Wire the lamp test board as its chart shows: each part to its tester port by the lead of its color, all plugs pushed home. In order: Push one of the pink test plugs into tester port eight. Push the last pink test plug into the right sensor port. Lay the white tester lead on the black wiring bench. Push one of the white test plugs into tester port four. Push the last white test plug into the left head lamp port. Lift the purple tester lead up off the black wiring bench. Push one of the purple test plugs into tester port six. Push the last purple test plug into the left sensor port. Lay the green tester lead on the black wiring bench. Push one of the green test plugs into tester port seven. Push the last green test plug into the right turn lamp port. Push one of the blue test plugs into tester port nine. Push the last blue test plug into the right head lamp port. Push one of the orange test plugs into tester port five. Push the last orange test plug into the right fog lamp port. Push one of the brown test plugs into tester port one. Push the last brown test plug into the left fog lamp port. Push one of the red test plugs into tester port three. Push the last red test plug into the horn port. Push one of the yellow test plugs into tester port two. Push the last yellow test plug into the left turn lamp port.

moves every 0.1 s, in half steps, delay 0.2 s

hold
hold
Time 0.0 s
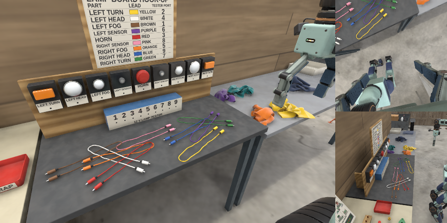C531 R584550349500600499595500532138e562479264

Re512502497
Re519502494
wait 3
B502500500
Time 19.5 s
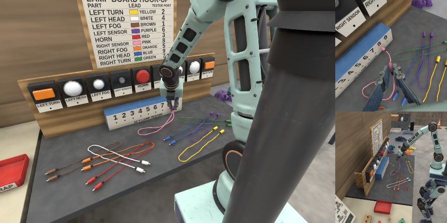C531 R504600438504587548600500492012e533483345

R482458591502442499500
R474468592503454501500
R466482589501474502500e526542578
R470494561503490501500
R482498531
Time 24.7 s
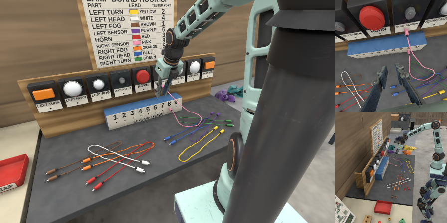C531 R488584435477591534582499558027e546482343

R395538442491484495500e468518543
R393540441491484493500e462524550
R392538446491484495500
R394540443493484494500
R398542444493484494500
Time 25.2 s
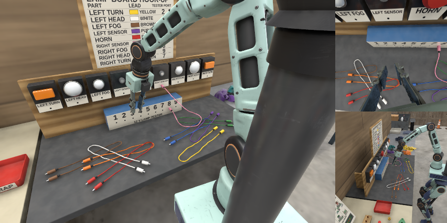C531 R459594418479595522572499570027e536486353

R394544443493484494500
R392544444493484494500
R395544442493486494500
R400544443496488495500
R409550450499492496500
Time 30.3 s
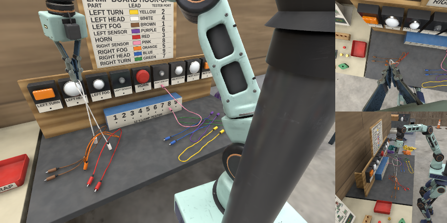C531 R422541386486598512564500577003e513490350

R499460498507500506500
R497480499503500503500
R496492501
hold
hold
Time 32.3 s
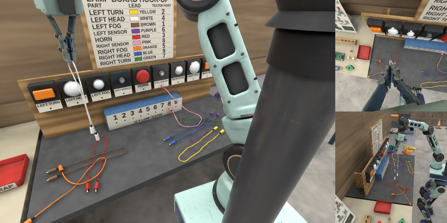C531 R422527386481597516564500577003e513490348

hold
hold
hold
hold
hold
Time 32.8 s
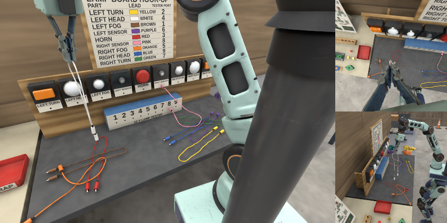C531 R422527386481597516564500577003e513490348

hold
hold
hold
hold
R511498496
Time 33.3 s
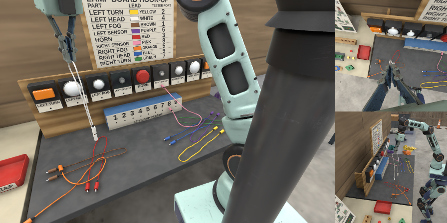C531 R422527386481597516564500577003e513490348

R523496489
R539490478
R549488472499500498500
R557488469
R558492468497502497500
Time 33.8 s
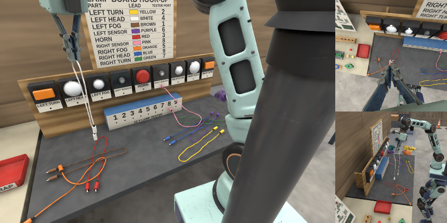C531 R428526383481597516564500577003e518486344

R563502469496502495500
R561514474495502493500
R557542482494502490500
R553572492490502487500
R542598509491502488500
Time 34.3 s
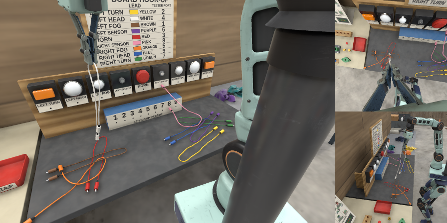C531 R444527375484598514565500576003e532480331

R534614527493500492500
R542616546
R552606561
R563596572501502504500
R568590579505502507500
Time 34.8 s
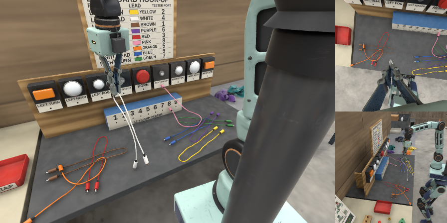C531 R456555382492599507565500576003e535479328

R568588579507500508500
R567590577507500506500
R570590578505500502500
R570588580503500501500
R570588580e512518575
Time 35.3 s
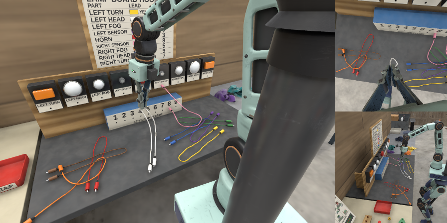C531 R474581403486598511566501575003e538480333

R568588579
R566590579
R562590581
R564590580
R562588574
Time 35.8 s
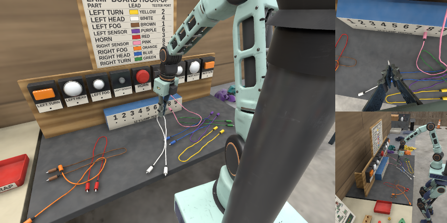C531 R494608427486598511566501576003e541488358

R545586555
R524576534
R508552516
R500526504502500499525
hold
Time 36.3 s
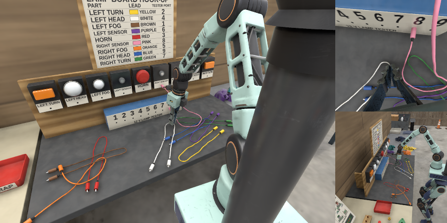C531 R505628440486598511566501575003e544498374

hold
hold
hold
hold
hold
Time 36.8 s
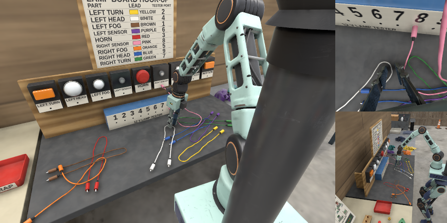C531 R504630440486598512566500575028e544500376

hold
R501492497
R502478493
R499454477502494499500
R494436457503484501500
R490442442501466504500
R488466436502450506500
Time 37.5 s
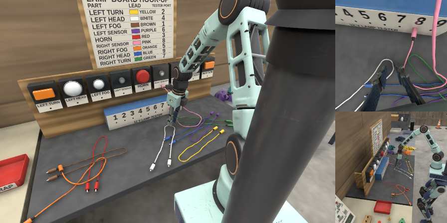C531 R504623436486598512563499578028e544497372

R485482439501444508500
R482488445501442508500
R481494447501442508500
R481496445498444507500
R481494447498444507500
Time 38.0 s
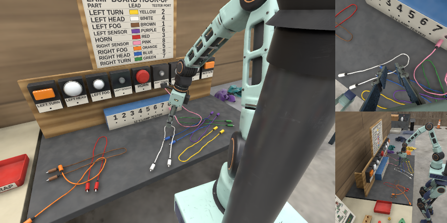C531 R501615420476597506520499598028e553490361

R483492451499444509500
R483492451497444508500
R482494449497442508500e532520520
R480496450495442509500
R483496451494444507500
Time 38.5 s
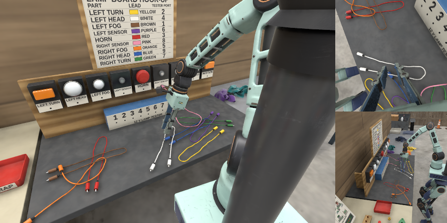C531 R496613406471595490467500594028e561491361

R480498450494444507500
R478500449494444507500
R478504449493442505500
R475508448493444505500
R472520440495450504500
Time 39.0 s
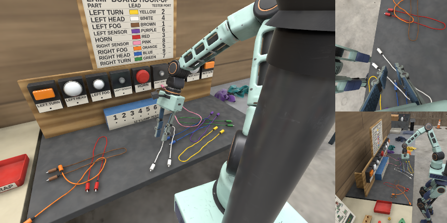C531 R491613393475592471423500564028e565497369

R474532435494456502500
R483530451496474501500
R492520473498490501500
R497508488
hold
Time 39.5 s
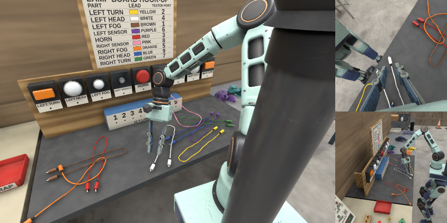C531 R484619379487590459405500531028e560505379

hold
hold
R500512494
R497526486
R496540478
R494548474
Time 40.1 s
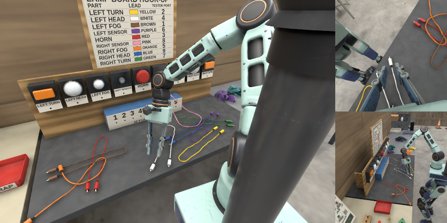C531 R484621377486590459405500531028e559505380

R494538479
R496518491
R500506496
hold
R500500500
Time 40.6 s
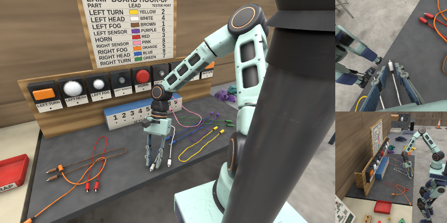C531 R483630372487590459405500531028e556509384

R500500500500500500472
hold
hold
hold
hold
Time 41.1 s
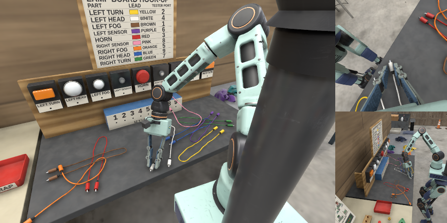C531 R483630372487590459405500531014e556509384

hold
hold
hold
R500490500
R500476500500502500500
R500448504500512500500
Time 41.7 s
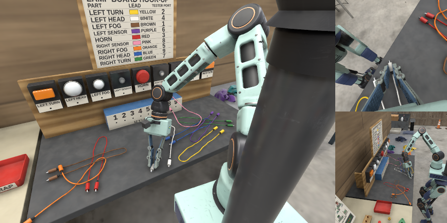C531 R483630372487590459405500531012e556509384

R499424513500524500500
R497432531500538500500
R494454550498552501500
R492474557498558501500
R494488556500558500500
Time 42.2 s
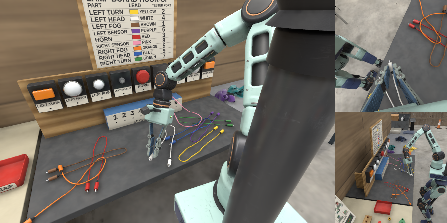C531 R483616375480591463412500547012e561500373

R494494554500558500500
R492498555500558500500
R494498554500558500500
R493498552502558499500
R493498552502558499500
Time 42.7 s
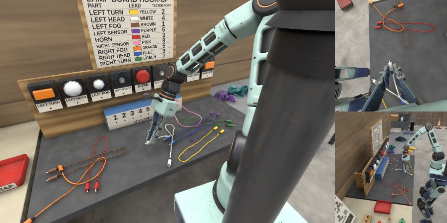C531 R481613390463590478450501586012e563495366

R492502550500558500500
R492502550500558500500
R492502550502558499500
R489502549502556499500
R488502550502556499500
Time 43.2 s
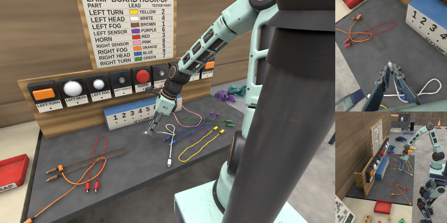C531 R478613404457590500503501600012e557490361

R488504552502558499500
R488504552502560499500
R486506551502558499500
R482506552502558499500e418504489
R479510562502558499500e414514500
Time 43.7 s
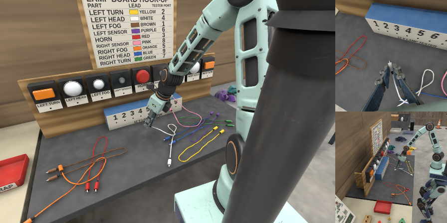C531 R475614417464590523554501584012e541487356

R477518572500554500500
R471528574501540497500
R473536567501522497500
R481530544502510499500
R492518523
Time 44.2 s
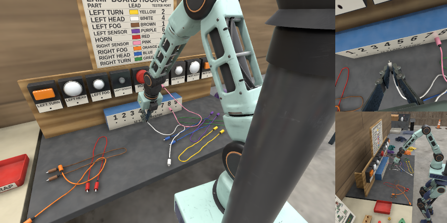C531 R468618435479591537587501549012e519492358

R497508508
hold
hold
hold
R495500509
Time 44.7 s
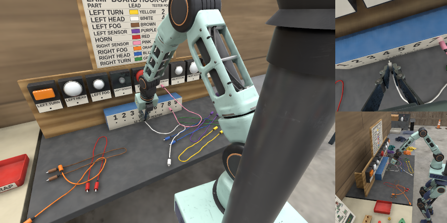C531 R465622441481590538589500545012e513497362

R490500517
R490500519
R491498516
R491498516
R490500517
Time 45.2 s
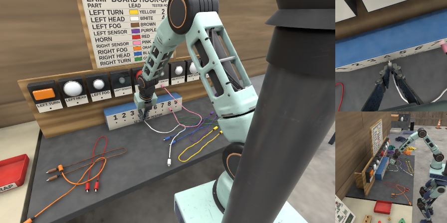C531 R464622445481590538589500545012e512499364

R488500520
R487500522
R489498522
R493498514
R495498509
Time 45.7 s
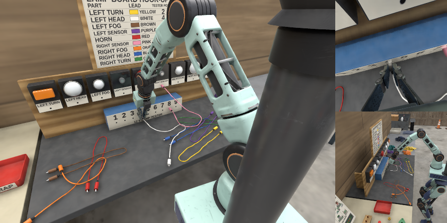C531 R462622447482591537589500545012e512501366

R497500503
R499500503
hold
hold
R500498500
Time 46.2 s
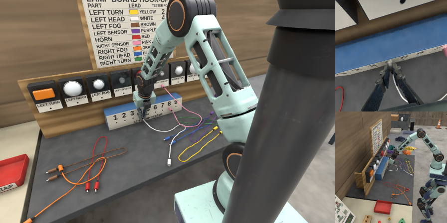C531 R462622447481591538589500545012e512500366

R501498497
hold
hold
R499498498500500500515
hold
hold
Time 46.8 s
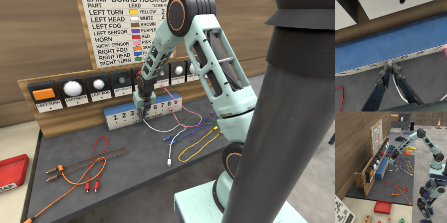C531 R462622447481590538589500545012e512500366

hold
hold
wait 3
R501492497
R505482491500498500500
R518462469500494500500
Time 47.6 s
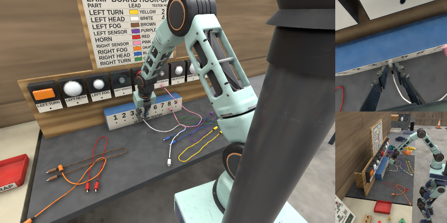C531 R462622447481590538589500545028e512500365

R531448449500488500500
R538454440500470500500
R537476440500452500500
R535492452500444500500e595484506
R531496458499442503500e589496512
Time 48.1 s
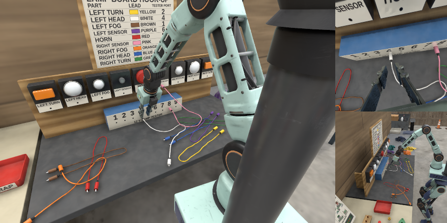C531 R469612435475590535581500559028e523491358

R526498462499442503500e588504521
R525496464499442503500e588510526
R525498464499442503500e583516525
R524500463499442503500e574522524
R524502463499442503500e566524525
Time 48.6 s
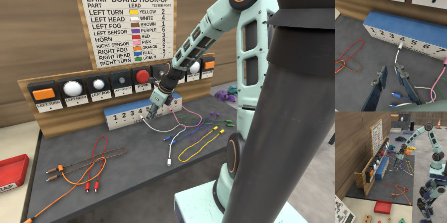C531 R477610424459590518539500592028e547489361

R523502465499442503500e557526525
R521502466499444503500e549528526
R520502464498444501500e540530525
R520500464498444501500e532528526
R520502464498444501500
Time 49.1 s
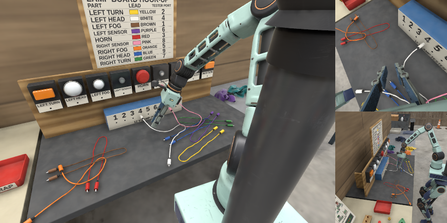C531 R484611415454589494486500599028e563495367

R518502465499444503500
R518502463498444501500
R518502463498444501500
R517502461498444501500
R519506460498444501500
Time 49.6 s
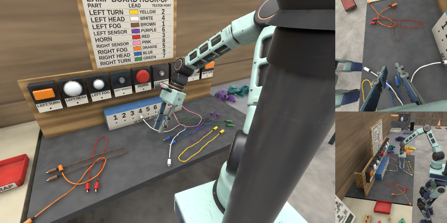C531 R489611405463588471437500578028e569503374

R519508460498444501500
R519508462498444501500
R521512461498444501500
R522522453499450498500
R522530448499458498500
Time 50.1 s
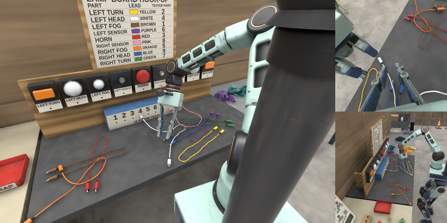C531 R495613395483587455406499535028e568508380

R518528458498472501500
R512522476498488501500
R506510489
R502502495
hold
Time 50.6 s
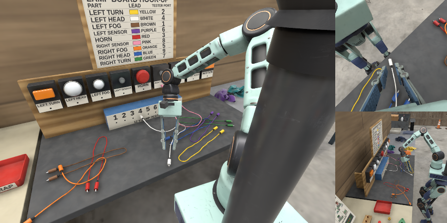C531 R499619385496587451400500508028e567511383

hold
R499508498
R499518492
R500530483
R500538478
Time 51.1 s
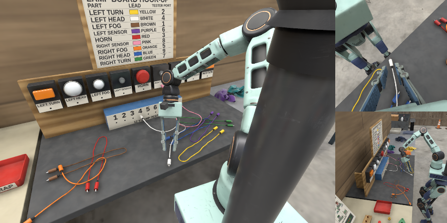C531 R499621384496587451400500508028e567511384

R498538479
R499534481
R500522489
R500512494
R499504496
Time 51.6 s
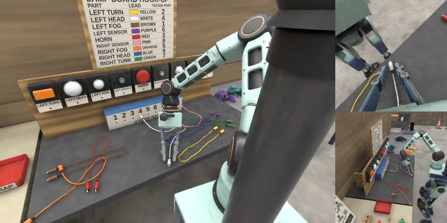C531 R499630379496587451400500508028e566515387

hold
R500500500500500500490
R500500500500500500472
hold
hold
hold
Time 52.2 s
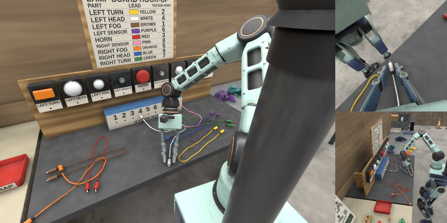C531 R499631378496587451400500508020e565515387

hold
hold
hold
R500492500
R499476498500502500500
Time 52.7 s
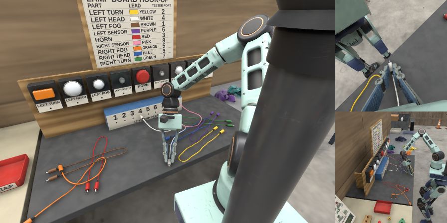C531 R499631378496587451400500508012e565515387

R497444499500506500500
R494416502500512500500
R476404510500528500500
R453408517500546500500
R438432518498554501500
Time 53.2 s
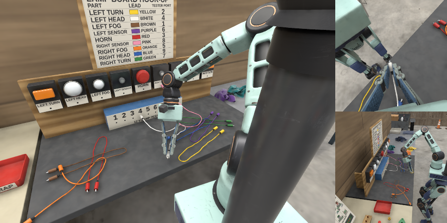C531 R497614379490588453402500520012e568505377

R435456519498556501500
R433472520498556501500
R429478522498558501500
R428482520501558502500
R428484520501556502500
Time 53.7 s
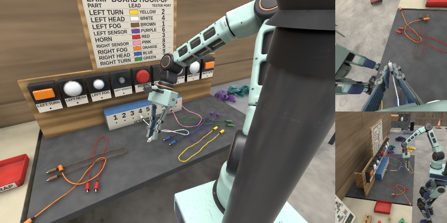C531 R481602383470587461422501562012e565497369

R428484518501558502500
R428486520501556502500
R428486520500558500500
R428488518500558500500
R426488519502558499500
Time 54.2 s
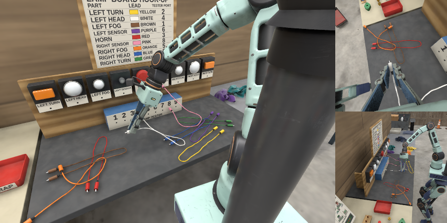C531 R461598388454587482464501593012e556490361

R426486519502558499500
R424484519503556501500
R425484517503556501500e432492464
R425484517502556499500e433498473
R429486517502554499500e433502477
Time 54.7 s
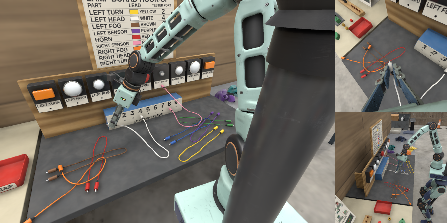C531 R439594393453587510522501597012e535484349

R430486519503552501500e430508480
R431486521503552501500
R430488525502552499500
R427488533502556499500
R418490549502554499500
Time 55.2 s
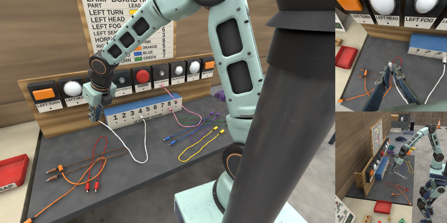C531 R421591398462587530562501578012e520486345

R410490566503548501500
R421494577503534501500
R443498579503518501500
R469500562
R485500538
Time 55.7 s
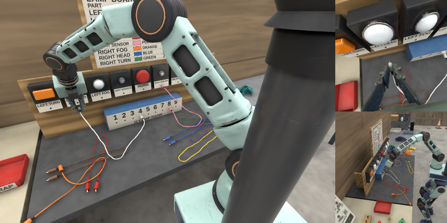C531 R399588413478588542589500546012e494501349

R493500516
R498500505502500499500
hold
hold
hold
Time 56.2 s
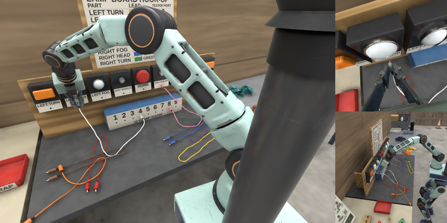C531 R395588420478587544589500545012e489508353

hold
R495498504
R490496506
R489498511
R490500513
R493500514
R491500516
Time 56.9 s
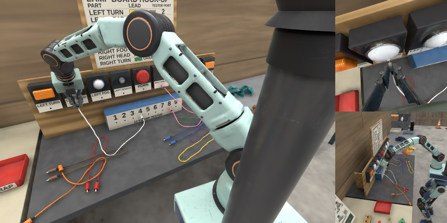C531 R394587422478587544589500545012e488509354

R488500520
R489500522
R488500520
R492498512
R496498506
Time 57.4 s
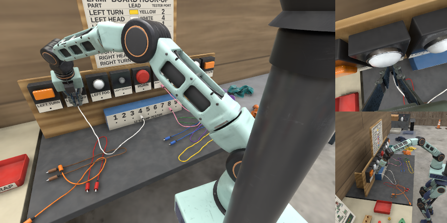C531 R392588424479588543589499545012e485513356

R498498501
R497498499
hold
hold
R497498499
